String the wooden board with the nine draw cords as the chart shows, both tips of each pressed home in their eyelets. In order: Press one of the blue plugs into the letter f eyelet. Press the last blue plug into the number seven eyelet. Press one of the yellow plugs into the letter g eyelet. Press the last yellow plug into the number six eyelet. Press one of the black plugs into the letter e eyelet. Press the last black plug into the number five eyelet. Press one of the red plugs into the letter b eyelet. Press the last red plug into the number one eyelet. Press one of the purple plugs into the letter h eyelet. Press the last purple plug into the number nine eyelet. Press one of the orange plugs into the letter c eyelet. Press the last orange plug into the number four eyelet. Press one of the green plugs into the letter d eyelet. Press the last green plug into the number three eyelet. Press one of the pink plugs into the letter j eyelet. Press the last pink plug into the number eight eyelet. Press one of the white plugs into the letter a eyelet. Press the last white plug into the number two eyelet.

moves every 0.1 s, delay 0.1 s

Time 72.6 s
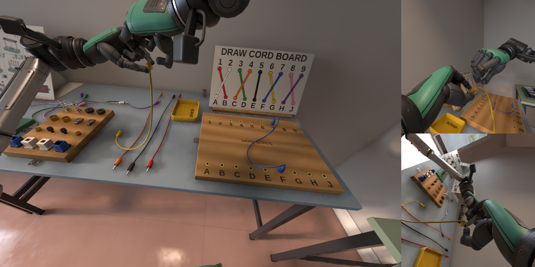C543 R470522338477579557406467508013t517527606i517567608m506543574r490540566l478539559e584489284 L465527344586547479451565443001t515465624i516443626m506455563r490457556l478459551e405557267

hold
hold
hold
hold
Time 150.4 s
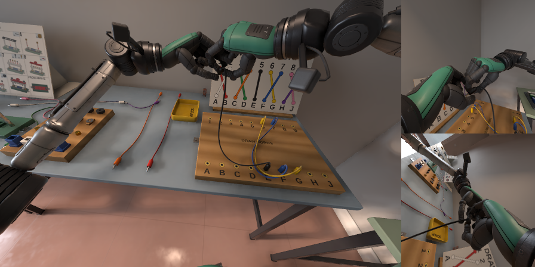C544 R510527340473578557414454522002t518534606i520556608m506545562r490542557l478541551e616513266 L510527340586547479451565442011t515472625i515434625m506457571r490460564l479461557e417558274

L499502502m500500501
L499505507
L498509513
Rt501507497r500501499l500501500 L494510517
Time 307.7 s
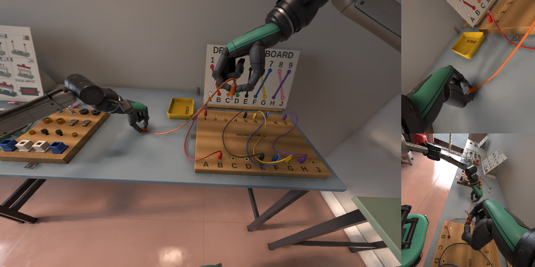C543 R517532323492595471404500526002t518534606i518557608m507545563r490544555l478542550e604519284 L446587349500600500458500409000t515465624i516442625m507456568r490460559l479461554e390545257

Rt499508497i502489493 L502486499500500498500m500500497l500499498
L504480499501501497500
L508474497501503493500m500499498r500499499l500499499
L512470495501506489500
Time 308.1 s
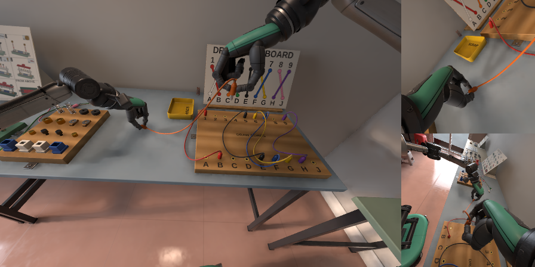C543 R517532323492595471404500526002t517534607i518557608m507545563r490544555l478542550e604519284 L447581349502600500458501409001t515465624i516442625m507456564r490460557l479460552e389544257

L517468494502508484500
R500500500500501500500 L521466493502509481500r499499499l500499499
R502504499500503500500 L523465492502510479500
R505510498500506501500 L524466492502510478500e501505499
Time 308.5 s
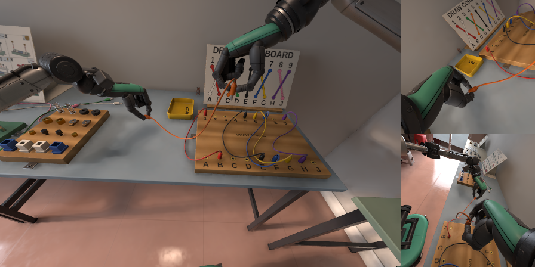C543 R517532323492595471404500527002t517534607i518557608m507545563r490544555l478542550e604519284 L455567347524597502450514415001t515465624i516442625m507455563r490459556l478459551e388544256

R508519497500511502500 L524466492502510478500
R512528496500517502500 L524466493503510479500
R515536495500521502500 L524467493503510479500
R517539494501523502500 L525467493502511478500
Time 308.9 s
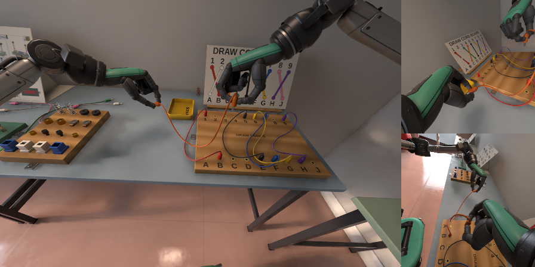C543 R520541323485595472409498542002t517534607i519557608m507545563r490544555l478542550e611523277 L466552344553585500445534424001t515465624i516442625m507455563r490458556l478458551e390548257

R516540494501524502500 L525467493502511478500
R515540494501522503500 L524468493502510479500
R511537494501517502500 L522471494502509481500
R508533496500512501500 L520475495502508483500
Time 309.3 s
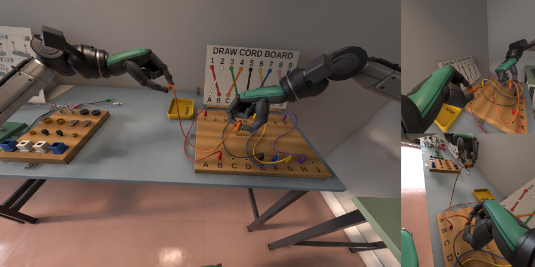C543 R526558321473594481429495571002t517534607i519557608m507545563r490544555l478542550e621529261 L478537341577564492448554434001t515465624i516442625m507455563r490458556l478458551e396554261

R504530498500506501500 L515482497501506487500
R502528499500502500500 L509489498501504492500e507504504
R501523500 L505495498500502496500
R500518500 L501498499500500498500
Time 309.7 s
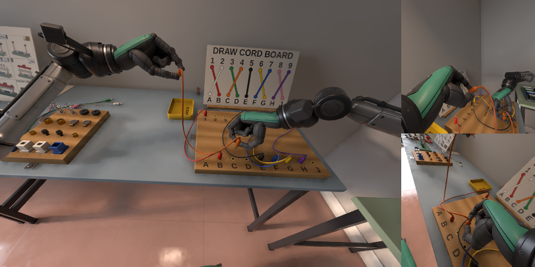C543 R528572319470594484438494578002t517534607i519557608m507545563r490544555l478542550e623531255 L485528339586548486454565440001t515465624i516442625m507455563r490458556l478458551e402558264

R499512498
R499507495
R498503490t502510495i502490495
R497501487
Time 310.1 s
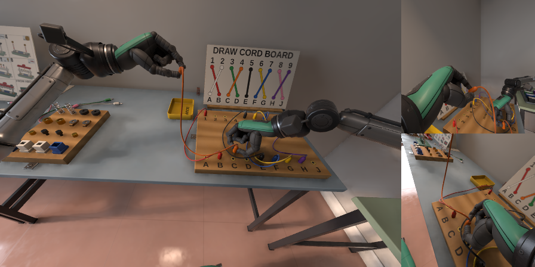C543 R528578319470594484438494578002t517534607i519557608m507545563r490544555l478542550e623532254 L485527339587547486455566440001t515465624i516442625m507455563r490458556l478458551e402558264

R497499485
R496499484
R497499486
R497499489
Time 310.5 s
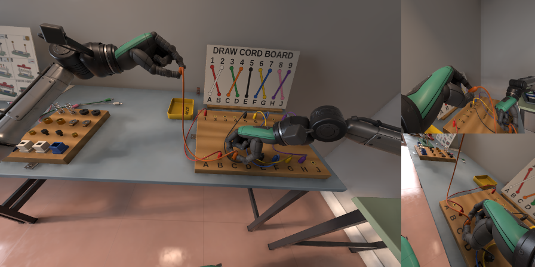C543 R526578312470594484438494578002t517534607i519556609m507545563r490544555l478542550e624532251 L485527339587547486455566440001t515465624i516442625m507455563r490458556l478458551e402558264

hold
R500499500
R503498505
R504496509
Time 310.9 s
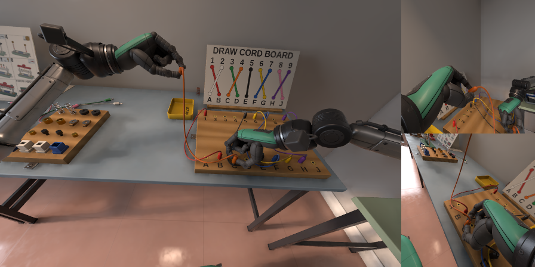C543 R526578310470594484438494578002t517534607i519556609m507545563r490544555l478542550e625532250 L485527339587547486455566440001t515465624i516442625m507455563r490458556l478458551e402558264

R505496512
R505496513
R504496510
R503497507
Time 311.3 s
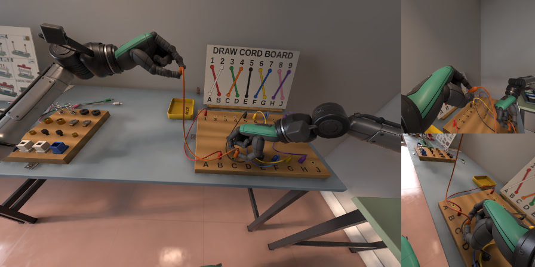C543 R528576315470594484438494578002t517534606i519556609m507545563r490544555l478542550e624532251 L485527339587547486455566440001t515465624i516442625m507455563r490458556l478458551e402558264

R501498504
hold
R500500500
hold
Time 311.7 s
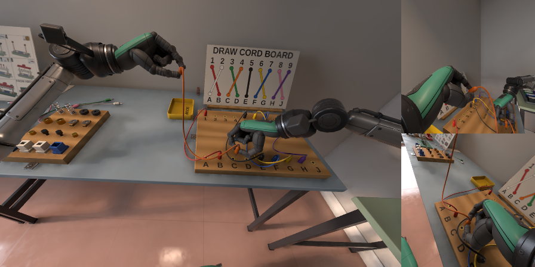C543 R528576317470594484438494578002t517534606i519556609m507545563r490544555l478542550e624532252 L485527339587547486455566440001t515465624i516442625m507455563r490458556l478458551e402558264

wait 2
R498500498501500500500t502511494i502488493
R497501497502500500500
R497502497502500500500t501512494
R498503497
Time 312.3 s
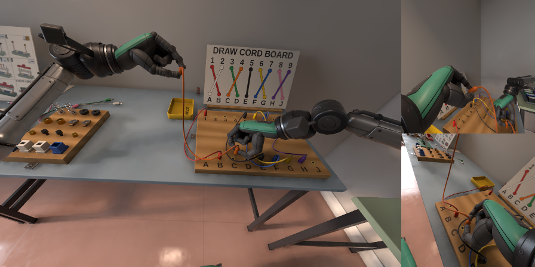C543 R528576316470594485438493578002t518534606i518556608m507545563r490544555l478542550e624532252 L485527339587547486455566440001t515465624i516442625m507455563r490458556l478458551e402558264

R498504498
R499504499
R500505500
R500505500
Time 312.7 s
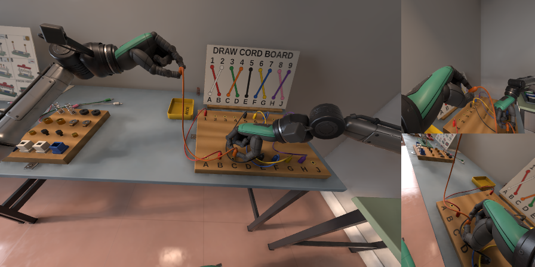C543 R527578316470594486438492578002t518534606i518556609m507545563r490544555l478542550e624532252 L485527339587547486455566440001t515465624i516442625m507455563r490458556l478458551e402558264

R500504500
R500503500
hold
hold
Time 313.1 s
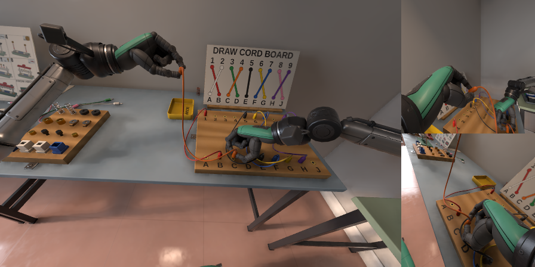C543 R527579316470594486438492578002t518534606i518557609m507545563r490544555l478542550e624532252 L485527339587547486455566440001t515465624i516442625m507455563r490458556l478458551e402558264

hold
R501502500t502517490i504483489r499499501l500500501
R501504500t503521487i505480486
R500506500
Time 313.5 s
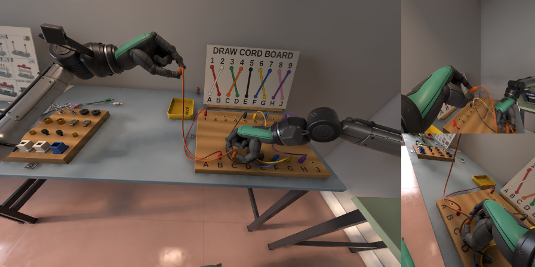C543 R527580316470594486438492578002t518534606i518557609m507545563r490543556l478542551e624532252 L485527339587547486455566440001t515465624i516442625m507455563r490458556l478458551e402558264

R500509499r500501499
R500509500t502522487
R500511500500500500500
R500511500
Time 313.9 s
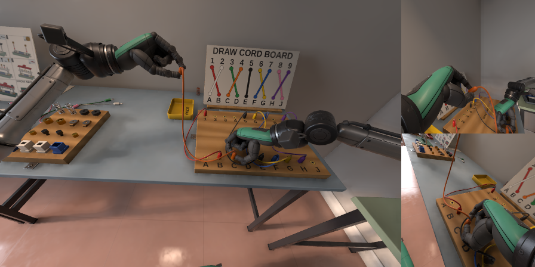C543 R527582316470594486438491578002t519534606i518557608m507545563r490543556l478542551e624532253 L485527339587547486455566440001t515465624i516442625m507455563r490458556l478458551e402559264

hold
R501507500
hold
Lt502490497r500499500
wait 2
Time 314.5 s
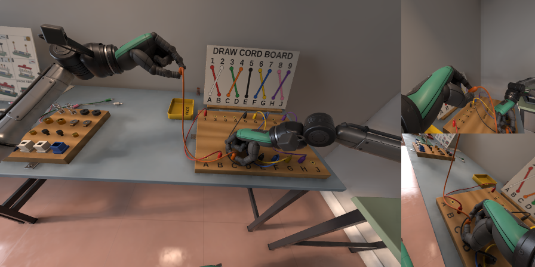C543 R527583316470594487438491578002t519534606i518557608m507545563r490544556l478542551e624532253 L485527339587547486455566440001t515465624i516442625m507455563r490458556l478458551e402559264

R500505500t501519489i504482488m500500501r500499501
R500504500t500509496i502493494m500499505r500498503l501500501
R500502500t499497499i500505498m500501507r500499505l501499504
R500501500t499493501i499510500m500501508r500499505l501498505
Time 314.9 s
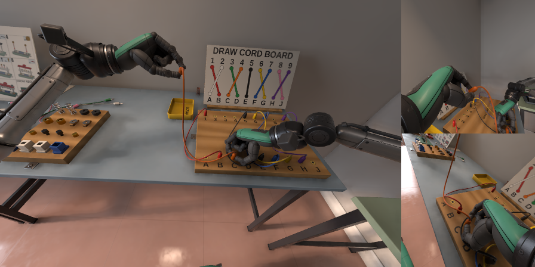C543 R527582316470594486438491578001t519534606i519557608m507544565r490542557l478542552e624532252 L485527339587547486455566440001t515465624i516443625m507455563r490457556l478458551e402559264

R500499500t499492502i498511501m500500506
R501497500t499495501i498507501m500499504r500500502
R503495502i499502500r500500502l500500502
R505493504i500499500r500500502
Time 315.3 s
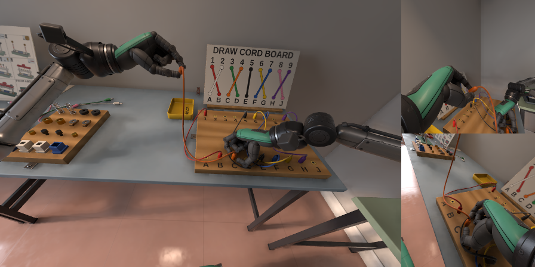C543 R527582316470594486438492578014t517527607i517568608m507544573r490541562l478540556e624532252 L485527339587547486455566440001t515465624i516443625m507455563r490457556l478458551e402558264

R508487506r500500502l500500502
R510480509
R507472509503498500500r500499501
R501466508506496499500t500501500r500499501l501499501
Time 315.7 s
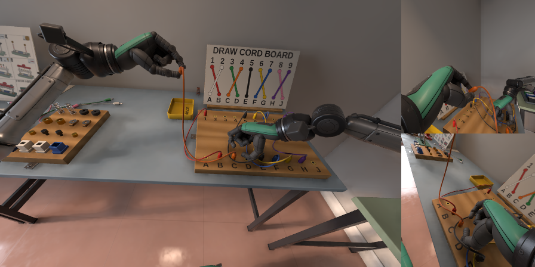C543 R530577318470594486438492578014t517526607i517567608m507544574r490541565l478540559e624532251 L485527339587547486455566440001t515465624i516443625m507455563r490457556l478458551e402558264

R490462505510493498500
R480459502514490497500
R473458500518488496500
R470457498519487496500e492490524
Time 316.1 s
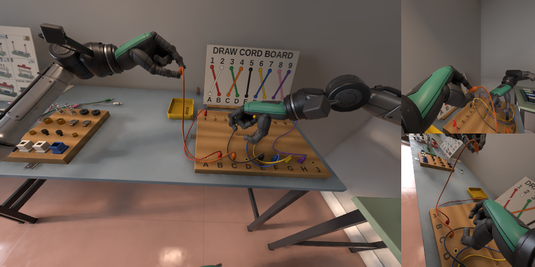C543 R527561321473596498430482569013t517527607i517567608m507544574r490540566l479539560e623530254 L485527339587547486455566440001t515465624i516443625m507455563r490457556l478458551e402558264

R469456498520487496500e491486525
R468456498520486496500
R468458498520486496500
R469458498520486496500
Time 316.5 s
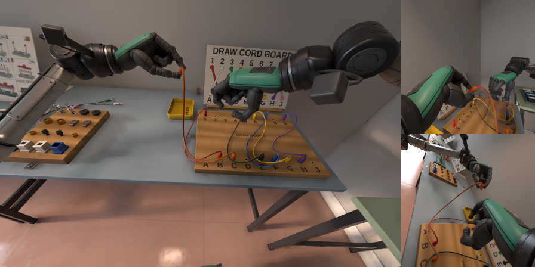C543 R514542321478595522417470546013t517527607i517567608m507544574r490540566l479539560e618525265 L485528339587547485455566440001t515465624i516443625m507455563r490457556l478458551e402559264

R469458498520486496500
R470459498520487496500
R473465500518489497500e483483517
R477473503514490498500
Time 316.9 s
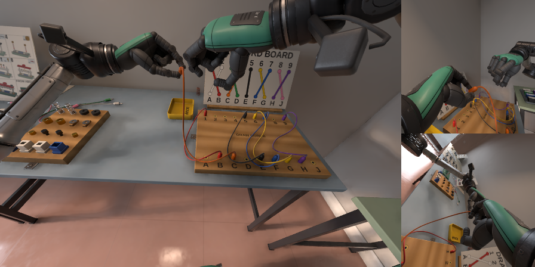C543 R500524321477587545408466518013t517527607i517567608m507544574r490540566l479539560e610518276 L485527339587547486455566440001t515465624i516443625m507455563r490457556l478458551e402558264

R484487509510493499500
R489500514506496499500
R493509518
R495514520
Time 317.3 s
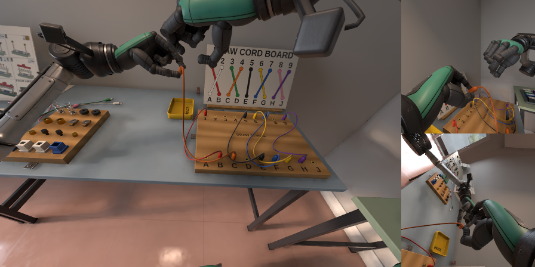C543 R493517325474579555406467503013t517527607i517567608m507544574r490540566l479539560e605515282 L485527339587547486455566440001t515465624i516443625m507455563r490457556l478458551e402558264

R496513517
R497509512
R499504506
R500502502
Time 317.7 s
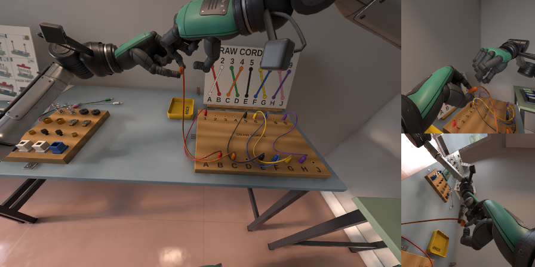C543 R491522333474579555405467502013t517527607i517567608m507544574r490540566l479539560e603517284 L485527339587547486455566440001t515465624i516443625m507455563r490457556l478458551e402558264

hold
hold
hold
R498501502500501501500
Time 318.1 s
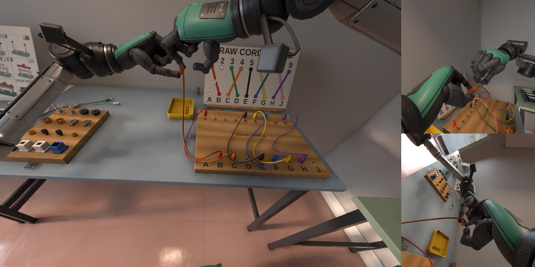C543 R490522333474579556406467502013t517527607i517567608m507544574r490540566l479539560e603517284 L485527339587547486455566440001t515465624i516443625m507455563r490457556l478458551e402558264

R495504504
R493507506499502502500
R492508507499504503500
R493507506499506506500
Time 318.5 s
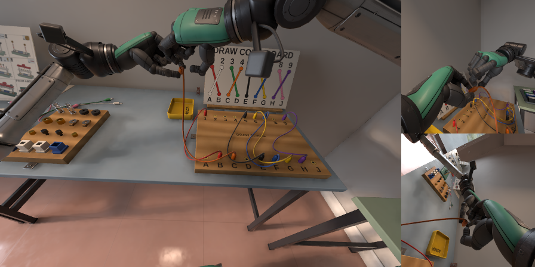C543 R488524335474579555406465505013t517527607i517567608m507544574r490540566l479539560e601517286 L485527339587547486455566440001t515465624i516443625m507455563r490457556l478458551e402558264

R495506505499506508500
R498505504499506508500
R499504502499505507500e502502498
hold
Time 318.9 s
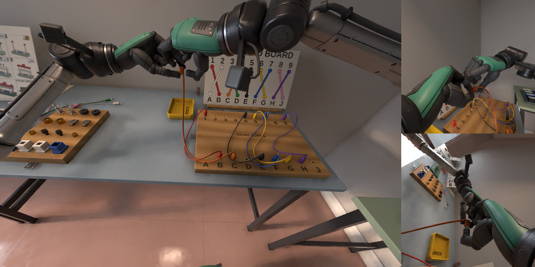C543 R486527338470577556412456514013t517527607i517567608m507544574r490540566l479539560e601520286 L485527339587547486455566440001t515465624i516443625m507455563r490457556l478458551e402558264

R500499500
hold
hold
Rt500502500i500497500
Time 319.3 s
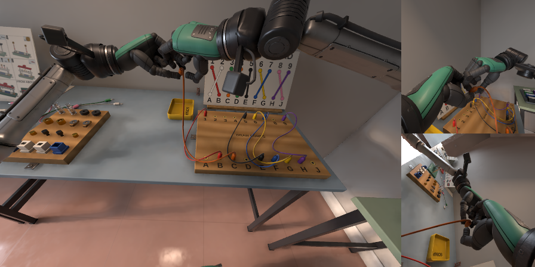C543 R486528338469577556413454515013t517527607i517567608m507544574r490540566l479539560e602520286 L485528339587547486455566440001t515465624i516443625m507455563r490457556l478458551e402559264

Rt501505500i501495500
Ri501495500
Rt500503500i500495500
Ri500495500
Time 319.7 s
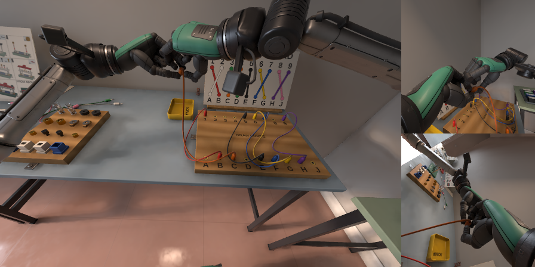C543 R486528338469577557413454515007t518531607i518562608m507544574r490540566l479539560e602520286 L485528339587547486455566440001t515465624i516443625m507455563r490457556l478458551e402559264

Rt500502500i501495500
Rt500500499i501495500
Ri500499500
Rt500503498i500497498m500500499l500500499
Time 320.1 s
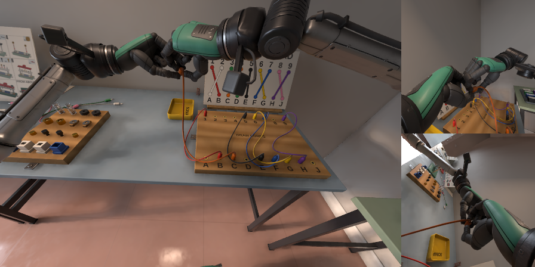C543 R486528338469577557413454515004t517532607i519557609m507544574r490540566l479539560e602520286 L485528339587547486455566440001t515465624i516443625m507455563r490457556l478458551e402559264

Rt501507497i501494496m500500497r500500497l500500498
Rt501509496i502492495l501500497
Rm500500497r500500497
Rt501509497i502490495m500500497r500500497l501501497
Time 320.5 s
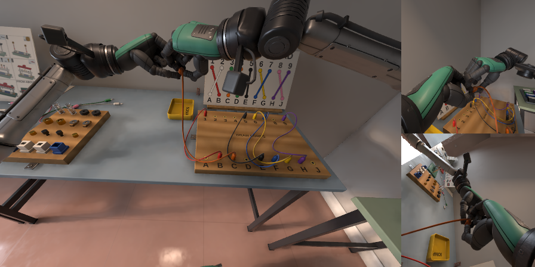C543 R486528338469577557413454515002t518534606i519557608m507544571r490540563l479539557e602520286 L485528339587547486455566440001t516465624i516443625m507455563r490457556l478458551e402559264

Rm500500497
Rm500500497r500500497l500500498
Rt501509496m500500497r500501497l500500498 Lt501492498i501507498
Lt500497499i500502499
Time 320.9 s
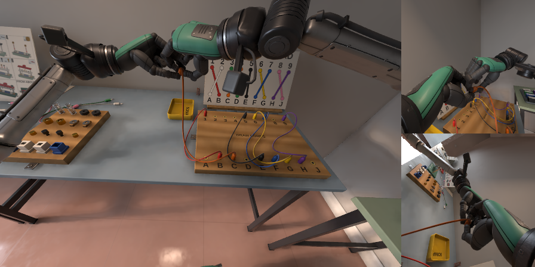C543 R486528338469577557413454515002t518534606i520557608m507544567r490540560l479539554e602520286 L485528339587547486455566440001t516465624i516443625m507455563r490457556l478458551e402559264

Rm500500497r500501498l500501498 Lt500501500i500499500
Li500499500
Lt500501500i500498500
Rm500501498r500501499l500501499 Lt500502500i499497500
Lt500504500i499496500
